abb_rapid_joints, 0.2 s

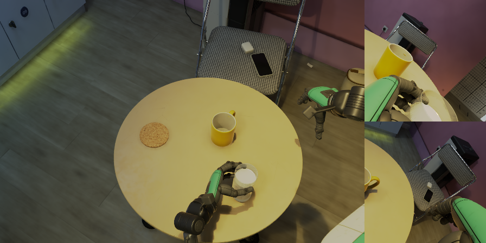R joints 124 27 -66 94 -110 104 -119, 578 -47 1034, 0 0 -100, 100 0 0, 96, tips 15 -12 123, 21 106 124, 4 106 125, -13 107 122, -28 104 102. L joints 21 21 15 130 79 -71 45, 504 143 888, 0 -96 -26, -100 0 -1, 56, tips 16 -13 125, 21 -83 125, 4 -85 125, -13 -84 121, -27 -81 109. Torso joints 95. Camera 53 420 1928, 55 -11 -83, -22 -98 -1
T_ROB_R: MoveAbsJ [124.3,26.8,-66.4,94.1,-109.8,103.5,-119.3], vmax, fine, tool0;
T_ROB_R: g_MoveTo 96.0;
T_ROB_R: Set_thumb [14.9,-11.9,123.1];
T_ROB_R: Set_index [21.1,105.6,124.2];
T_ROB_R: Set_middle [3.9,106.2,125.3];
T_ROB_R: Set_ring [-12.6,106.7,121.6];
T_ROB_R: Set_little [-28.2,104.3,102.2];
T_ROB_L: MoveAbsJ [21.1,21.5,15.5,129.7,79.5,-70.5,44.8], vmax, fine, tool0;
T_ROB_L: g_MoveTo 55.8;
T_ROB_L: Set_thumb [15.6,-13.3,124.5];
T_ROB_L: Set_index [20.6,-83.3,125.4];
T_ROB_L: Set_middle [3.7,-84.8,125.2];
T_ROB_L: Set_ring [-12.7,-83.6,121.3];
T_ROB_L: Set_little [-27.2,-80.7,109.0];
Set_torso [94.5];

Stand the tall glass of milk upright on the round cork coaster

T_ROB_L: MoveAbsJ [21.1,21.5,15.5,129.6,79.5,-70.6,45.1], vmax, fine, tool0;
T_ROB_L: g_MoveTo 40.9;
T_ROB_L: Set_thumb [19.3,-55.7,111.4];
T_ROB_L: Set_index [20.1,-59.4,121.5];
T_ROB_L: Set_middle [4.1,-70.9,122.4];
T_ROB_L: Set_ring [-12.4,-77.4,120.6];
T_ROB_L: Set_little [-27.1,-79.9,109.0];
